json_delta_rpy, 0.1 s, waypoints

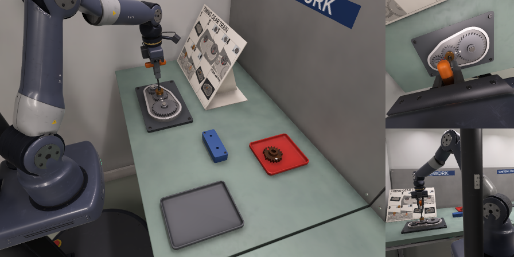R 447 323 138, 0 0 -100, -1 -100 0, 17. Base. Camera 309 -532 664, 22 68 -69, 95 -33 -2

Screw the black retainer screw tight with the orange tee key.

{"arm": {"position": {"x": -0.5, "y": 0.0, "z": -1.1}, "rotation": {"roll": 0.1, "pitch": 0.1, "yaw": -22.5}, "grip": 0.00}, "base": {"forward": 0.1, "left": 0.2, "turn_left": 0.0}}
